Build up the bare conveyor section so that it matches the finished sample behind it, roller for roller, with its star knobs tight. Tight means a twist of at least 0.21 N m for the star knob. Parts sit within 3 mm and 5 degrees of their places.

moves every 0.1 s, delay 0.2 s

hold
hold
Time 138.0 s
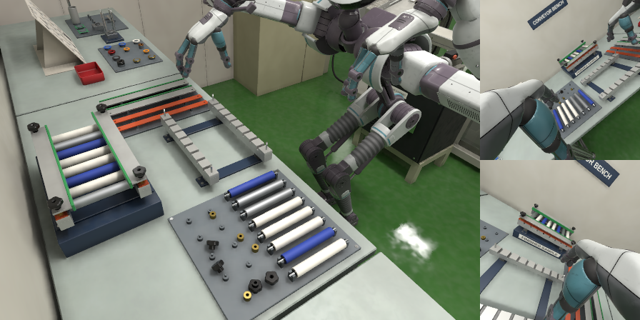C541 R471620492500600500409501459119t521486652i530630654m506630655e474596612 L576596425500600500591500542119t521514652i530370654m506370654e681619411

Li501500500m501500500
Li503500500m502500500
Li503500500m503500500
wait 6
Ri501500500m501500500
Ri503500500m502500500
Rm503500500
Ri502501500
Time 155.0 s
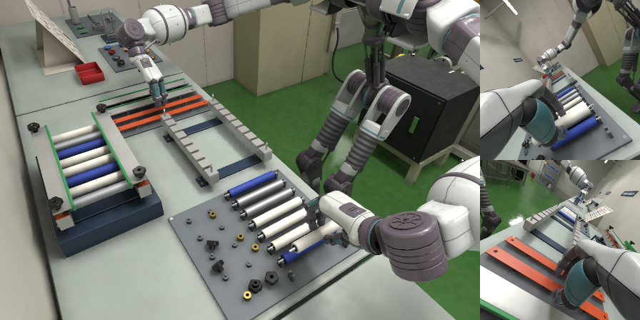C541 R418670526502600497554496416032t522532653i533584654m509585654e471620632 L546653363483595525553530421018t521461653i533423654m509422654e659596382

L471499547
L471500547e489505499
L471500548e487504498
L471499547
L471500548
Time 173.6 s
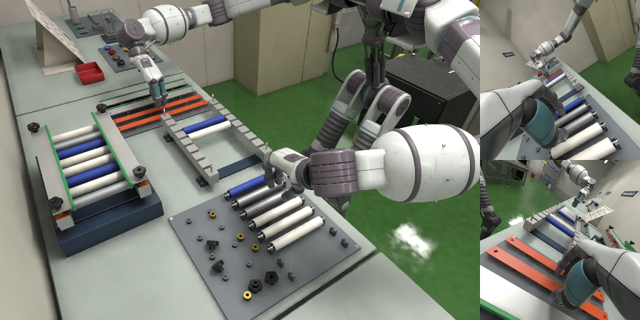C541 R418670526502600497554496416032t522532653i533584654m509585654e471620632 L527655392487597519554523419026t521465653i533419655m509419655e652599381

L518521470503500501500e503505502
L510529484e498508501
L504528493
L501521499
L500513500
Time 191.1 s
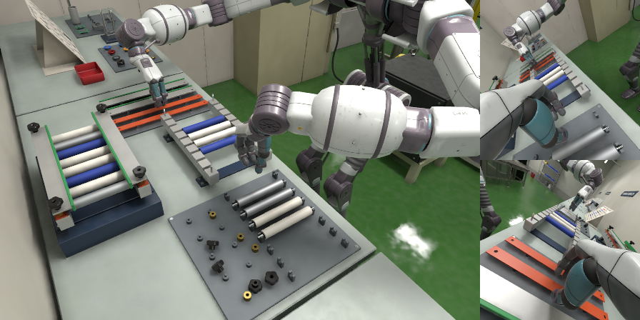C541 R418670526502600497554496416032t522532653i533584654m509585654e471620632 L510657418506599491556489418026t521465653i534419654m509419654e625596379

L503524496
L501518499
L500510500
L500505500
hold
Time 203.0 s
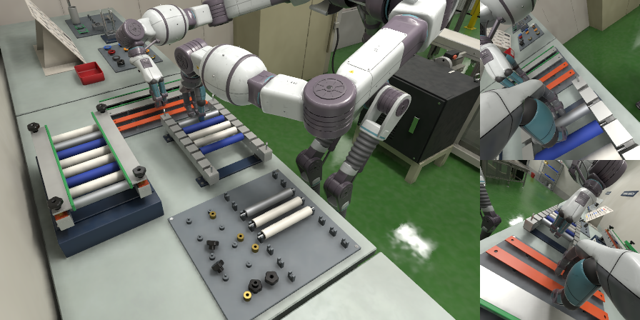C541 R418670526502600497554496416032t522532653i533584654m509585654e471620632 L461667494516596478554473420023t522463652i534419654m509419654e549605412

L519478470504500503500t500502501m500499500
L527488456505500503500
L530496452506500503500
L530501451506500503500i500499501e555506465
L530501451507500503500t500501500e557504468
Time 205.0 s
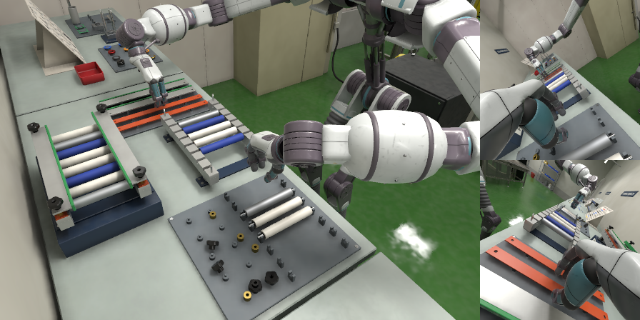C541 R418670526502600497554496416032t522532653i533584654m509585654e471620632 L517655408489598515555518418027t521466653i534418655m509419654e641601380

L529504453506500503500e520495502
L524512460505500503500e514500503
L518521470503500502500
L510529484
L504528493
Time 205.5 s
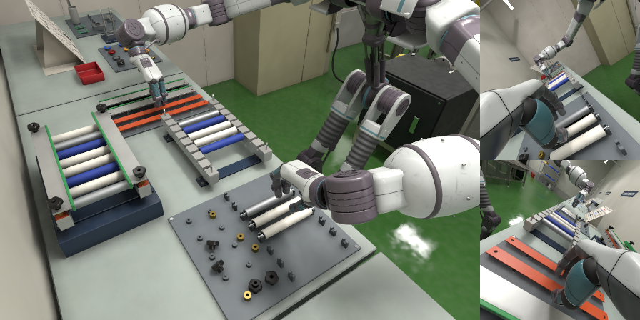C541 R418670526502600497554496416032t522532653i533584654m509585654e471620632 L531658386483595524553530421027t521466653i534419655m509419654e654599382

L500521499500500500500
L500513500
L500506500
hold
hold
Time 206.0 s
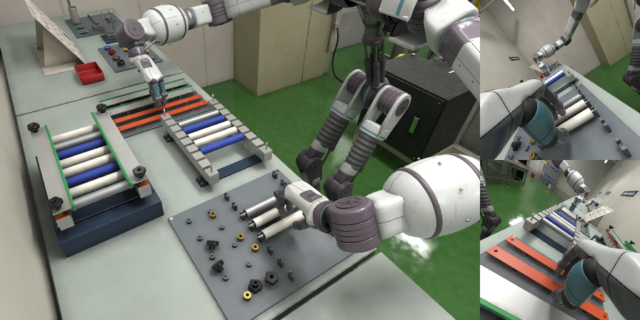C541 R418670526502600497554496416032t522532653i533584654m509585654e471620632 L533669383482595525553531421027t521466653i534419655m509419654e654603383

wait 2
L499506502
L498511504500500499500
L498513505
L498510504
L498508503
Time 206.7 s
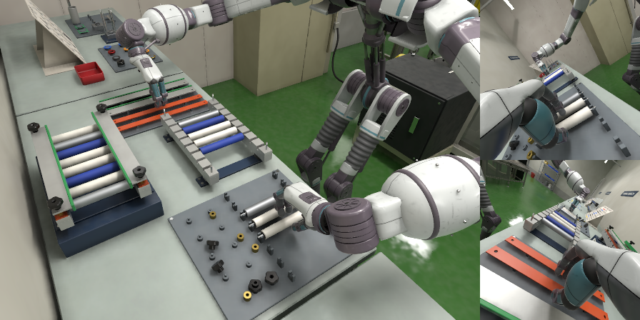C541 R418670526502600497554496416032t522532653i533584654m509585654e471620632 L533671384483595525553530421027t521466653i534419655m509419654e653604383

L499506502
L499504501
hold
hold
Lt500499500i500503499m500501500
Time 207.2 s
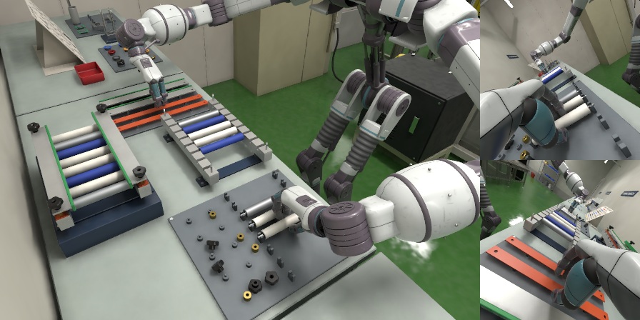C541 R418670526502600497554496416032t522532653i533584654m509585654e471620632 L532675385483595525553530421027t521466653i534419655m509419654e652606383

Lt500496500i500507499m500504500
Li500506500
Lt500501500i500499500m500504500
Lt500496499i499502499m500501499
Lt501486497i498507498m500505498
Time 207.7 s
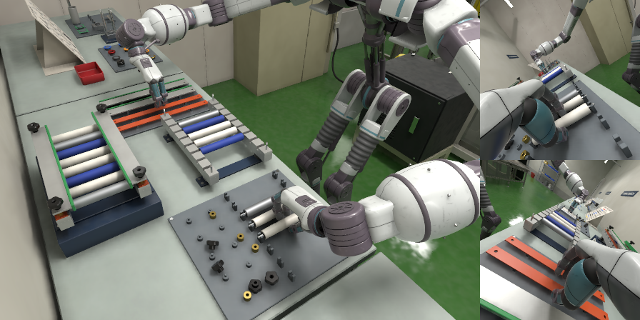C541 R418670526502600497554496416032t522532653i533584654m509585654e471620632 L532675385483595525554530421022t521464653i534422655m509422654e652606383

Lt502476493i498511497m499509496
Lt503475492i498512496m499510496
Lt503475492i498514496m499512496
Lt503476492
hold
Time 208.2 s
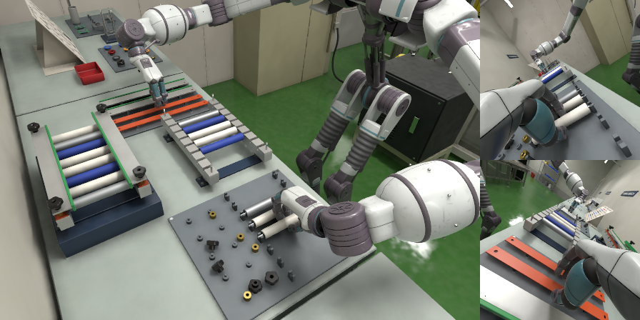C541 R418670526502600497554496416032t522532653i533584654m509585654e471620632 L532675385483595525554530421019t521462653i533423654m509422654e652606383

hold
L500494499
L500486499e502492498
L500477500e504488497
L500471501e505488498
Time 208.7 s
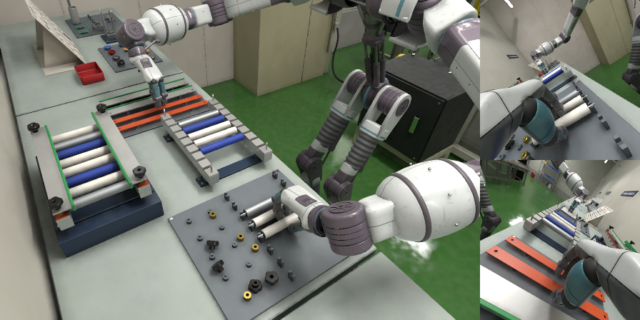C541 R418670526502600497554496416032t522532653i533584654m509585654e471620632 L532674385483595525554530421019t521462653i533423655m509423654e652606383

L499462503e505487498
L496456507
L488465520
L478478534
L473490542
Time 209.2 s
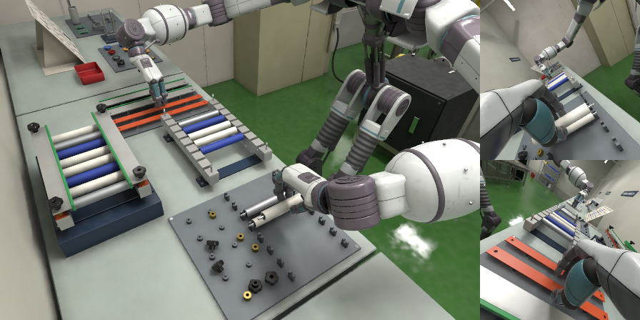C541 R418670526502600497554496416032t522532653i533584654m509585654e471620632 L531656387483595525554530421019t521462653i533423655m509423654e654599382

L472496544e481506498
L472499544e479506498
L472499544e477507499
L472500545e476509500
L472500544e474509500
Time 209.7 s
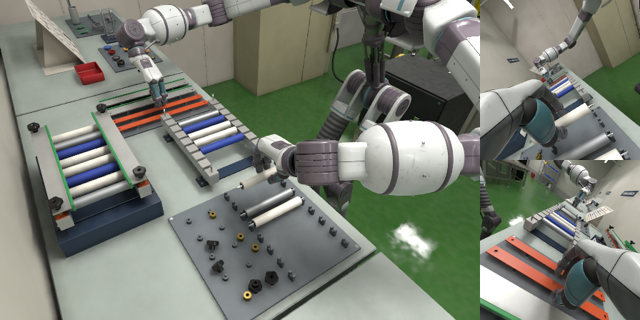C541 R418670526502600497554497416032t522532653i533584654m509585654e471620632 L516652408484595525554530421019t521462653i533423655m509423654e646601381

L473500544e473510501
L472499544e471510502
L473499544e469509503
L474501543e469509503
L476503538e471508504
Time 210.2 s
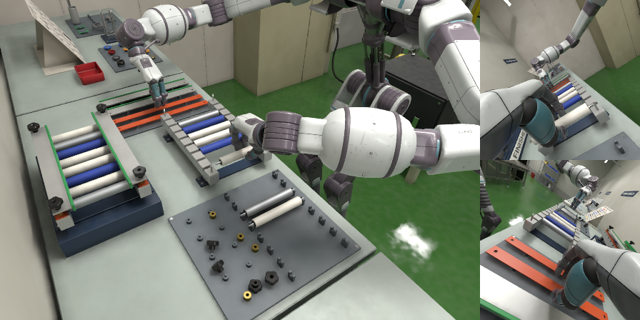C541 R418670526502600497554497416032t522532653i533584654m509585654e471620632 L501652431484595525554530421019t521462653i533423655m509423654e632606381

L480509532e475509505
L487515521e484510505
L493520512e492511504
L497517504e498509503
L500512501e500505502
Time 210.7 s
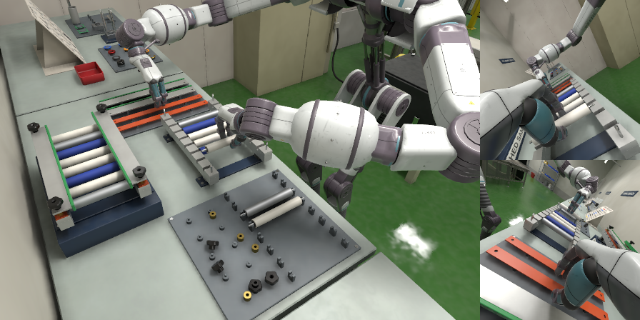C541 R418670527502600497554496416032t522532653i533584654m509585654e471620632 L491657447484595525554530421019t521462653i533423655m509423654e618611383

hold
L500502500
L500500500
hold
hold
hold
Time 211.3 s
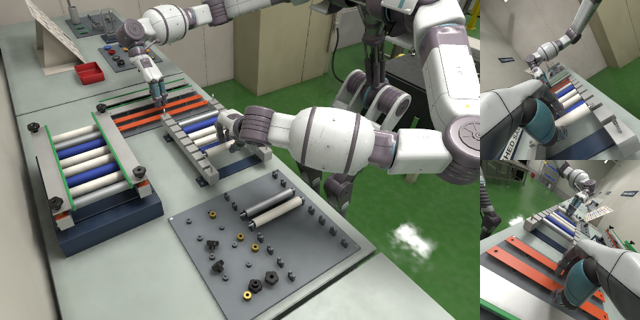C541 R418670526502600497554496416032t522532653i533584654m509585654e471620632 L490661448483595526553531421019t521462653i533423655m509423654e617613384

L500503501
L500507501
L500510501
L500510501
L500509501
L500508500t501482495i499510497m500508497
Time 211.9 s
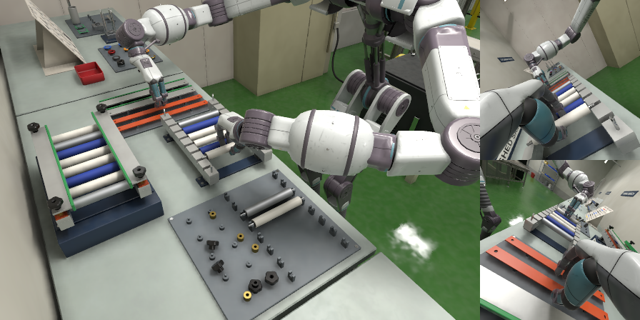C541 R418670526502600497554496416032t522532653i533584654m509585654e471620632 L490664448483595526553531421019t521462653i533423655m509423654e617614384

Lt500494499i500503499m500503499
Lt500501500i500499500m499500500
Lm500499500
Li500499500m500499500
Lt500500499i500499500m500499500
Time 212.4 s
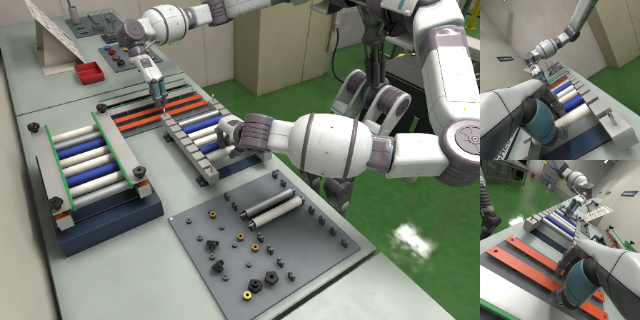C541 R418670526502600497554496416032t522532653i533584654m509585654e471620632 L490667448483595526553531421022t521464653i534422655m508422655e617616385

Lt500501500i500498500m500498500
hold
Lt500501500
Li500499500
Lt500499500
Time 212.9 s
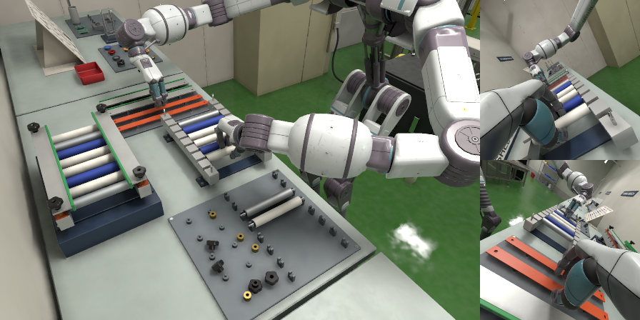C541 R418670526502600497554496416032t522532653i533584654m509585654e471620632 L490667448483595526553530421025t521465653i534420655m509420655e617616385

hold
hold
L501485498t501500500i500499500
L503471494499500500500e503484494
L511469482495500497500e507474490
L519480470490500493500m500499500
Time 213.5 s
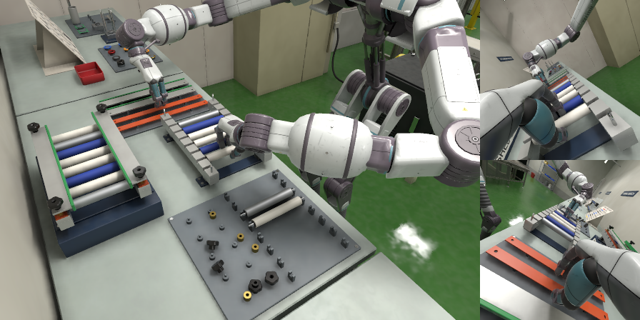C541 R418670526502600497554496416032t522532653i533584654m509585654e471620632 L491665448483595526553531421025t521465653i534419655m509420655e617615384

L524490460486500491500
L526496457485500490500
L528500456484500489500e512476494
L527500455484501489500i500501499e510477495
L527500455483501489500e509480496
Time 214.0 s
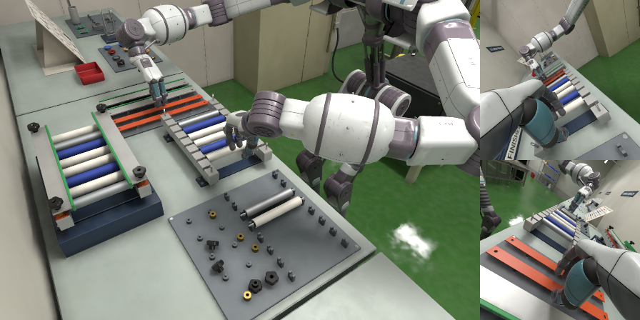C541 R418670526502600497554496416032t522532653i533584654m509585654e471620632 L501656432494599509556511418026t522465653i534418655m509419655e623603380

L527504457484500489500e508485497
L523513464486500491500
L516522473490500493500
L509529485494500496500
L503527494497500498500
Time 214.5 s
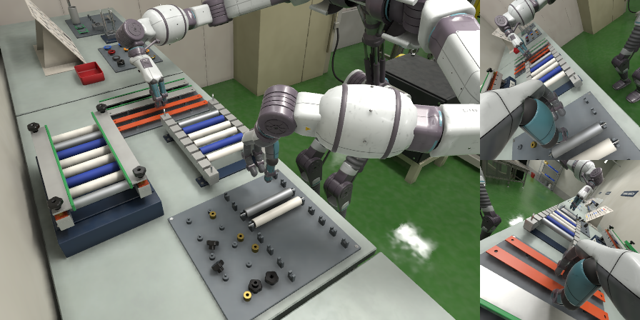C541 R418670526502600497554496416032t522532653i533584654m509585654e471620632 L516658410511598483555479419026t522465653i534419654m509419655e629594378

L501521499
L500514500
hold
L500502500
hold
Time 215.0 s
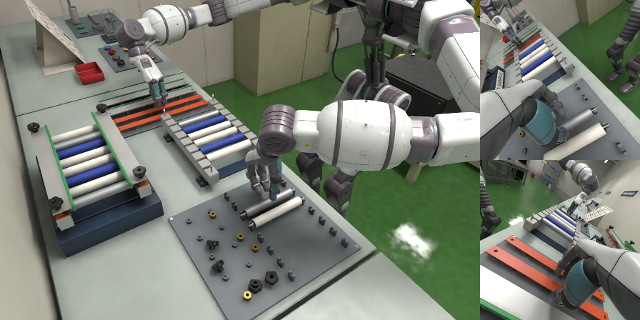C541 R418670526502600497554497416032t522532653i533584654m509585654e471620632 L518669405516596477554473420026t522465653i534419654m509419655e629597379

hold
hold
L502507499
L503514498
L503516497
L502512497e501500500
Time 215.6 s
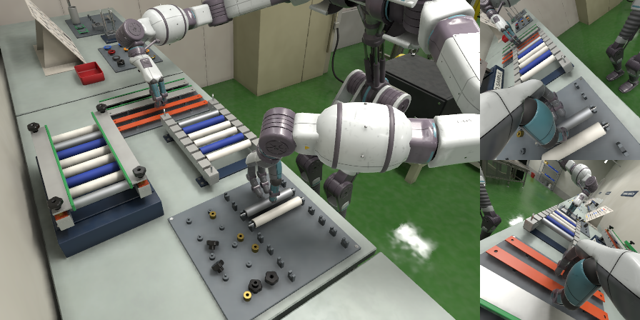C541 R418670526502600497554496416032t522532653i533584654m509585654e471620632 L519672405516596477553472420026t522465653i534419654m509419655e629598379

hold
L500502499
hold
Lt499501501i500502501m500504500
Li500503501m500505500
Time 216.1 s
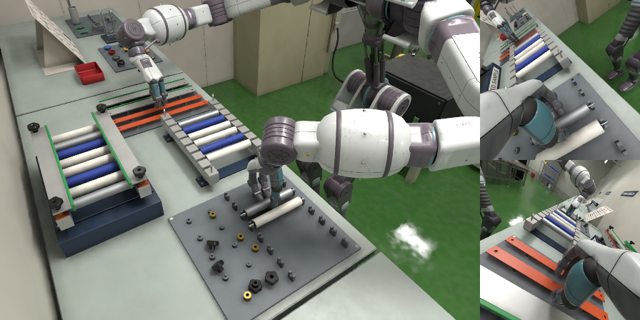C541 R418670526502600497554496416032t522532653i533584654m509585654e471620632 L519676404516596477553472420025t522464653i534419654m509419655e629599379

Lt500501500i500504500m500506500
Li500506500m500500499
Lt500495499i500503499m500503499
Lt501485497i499507498m500507497
Lt502476493i498511496m500512496
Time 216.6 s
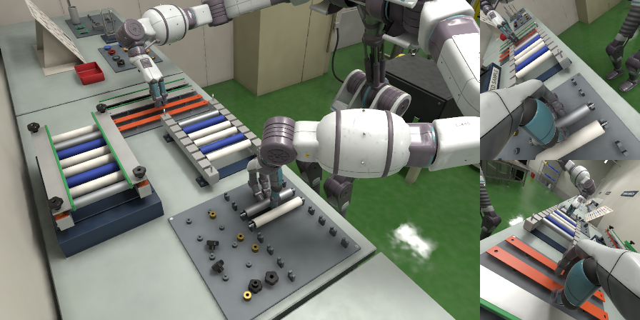C541 R418670527502600497554496416032t522532653i533584654m509585654e471620632 L519676404516596477553472420022t522465653i534423655m509422655e629599379

L501500500t502474492i498513496m499513495
Lt502474491
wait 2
L500494500
L500486500
L500476500
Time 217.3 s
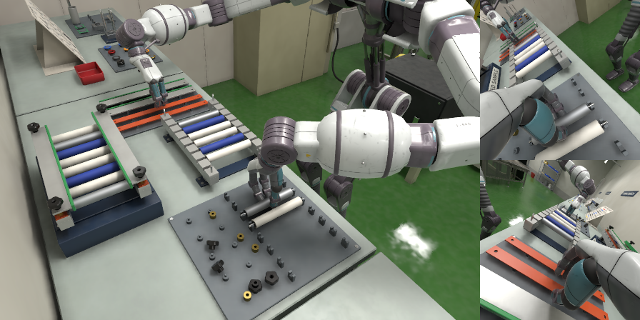C541 R418670526502600497554496416032t522532653i533584654m509585654e471620632 L520676404516596477553472420019t522462653i534423655m509423655e630599379

L500469500
L498460502501500501500
L497456505502500502500
L490463515507500504500e500490498
L484476525512500507500
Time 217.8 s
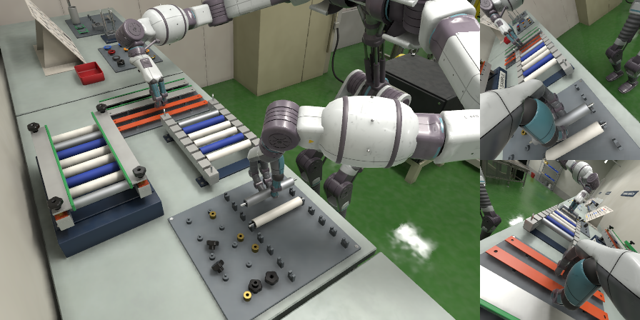C541 R418670526502600497554496416032t522532653i533584654m509585654e471620632 L519663405515596478554473420019t522462653i534423655m509423655e631595378

L480489531515500509500
L480496531516500510500
L480500532517500510500
L480501532517500510500e497516503
L480501532516500510500
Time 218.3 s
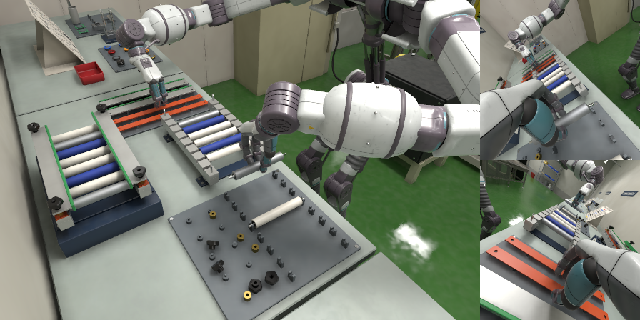C541 R418670526502600497554496416032t522532653i533584654m509585654e471620632 L511652417502600497556496417019t522462653i534423655m509423655e630596378

L480502532516500510500
L482506529514500509500
L485512524512500508500
L489518517509500506500
L494521509506500504500e499515505
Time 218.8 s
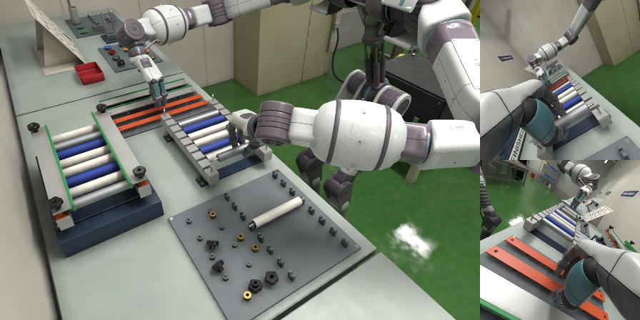C541 R418670526502600497554496416032t522532653i533584654m509585654e471620632 L500653434485596523553527420019t522462653i534423655m509423655e627605380

L498518504
L500512501
hold
L500502500
hold
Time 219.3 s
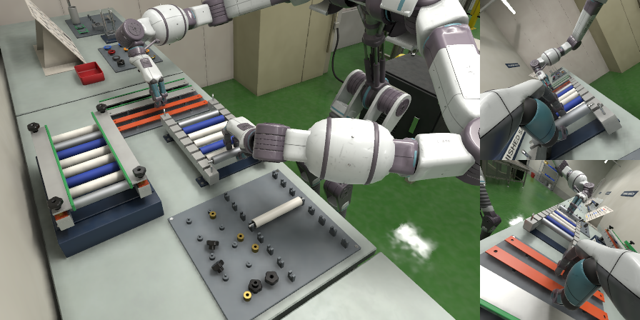C541 R418670526502600497554497416032t522532653i533584654m509585654e471620632 L496661439479593531551538423019t522462653i534423655m509423655e626613383

hold
hold
L501502501500499500500
L501506501
L501509501
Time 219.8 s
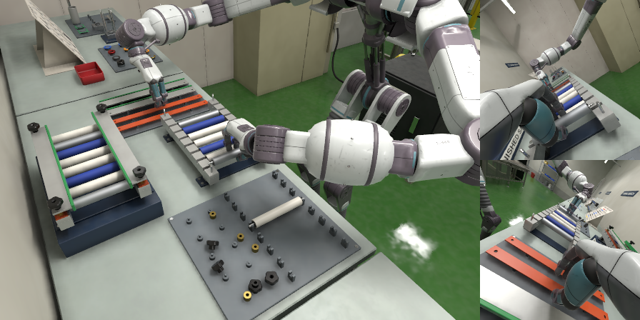C541 R418670526502600497554496416032t522532653i533584654m509585654e471620632 L496662439479593531551538423019t522462653i534423655m509423655e626613383

L500509500
L500508500
L500507500t502481494i498510497m500510496
L500504500t501493499i499504499m500503499
Lt500501500i500499500m500499500
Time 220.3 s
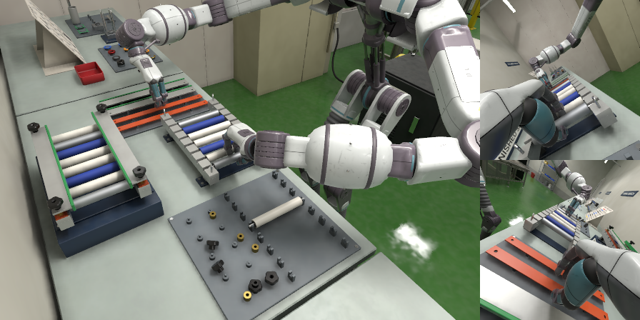C541 R418670526502600497554496416032t522532653i533584654m509585654e471620632 L496667439479593531552538423019t522462653i534423655m509423655e627615384

hold
Li500499500m500499500
Lt500500499i500499500m500499500
Lt500502500i500498500m500498500
Lt500502500
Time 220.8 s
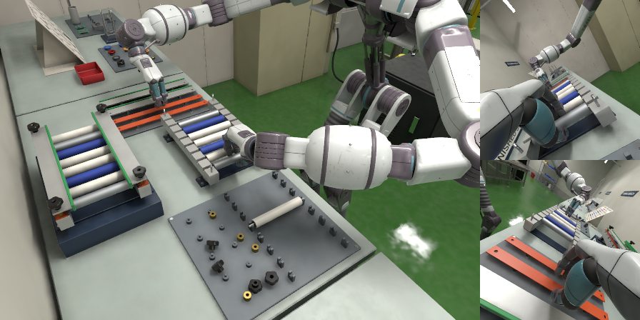C541 R418670526502600497554496416032t522532653i533584654m509585654e471620632 L496667439479593531552538423023t522464653i534421655m509421655e627615384

hold
Lt500499500i500499500
Lt500499500
hold
hold
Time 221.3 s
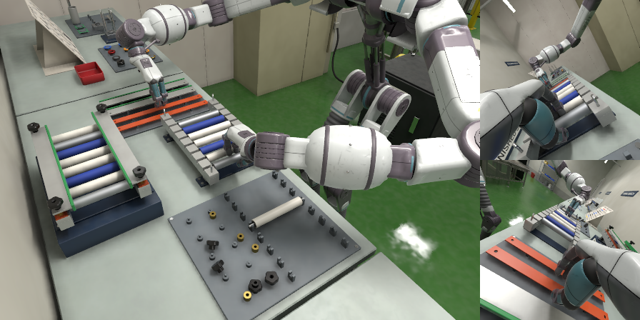C541 R418670526502600497554496416032t522532653i533584654m509585654e471620632 L496667439479593531552538423026t521465653i534419655m509419655e627615384

L501485498
L504471494499500500500
L511469482494500498500e509474491
L519479470490500494500
L524488460488500491500
